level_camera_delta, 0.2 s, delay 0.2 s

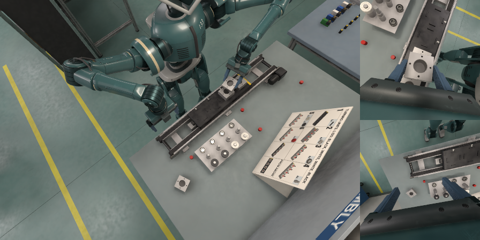R -159 742 310, 0 100 0, 78 0 63, 110. L 159 897 577, -32 88 -36, -75 0 67, 64. Base. Camera 1943, -12 92 38, 99 13 0

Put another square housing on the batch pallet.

R500500500 L435506445478517522487 B500500500
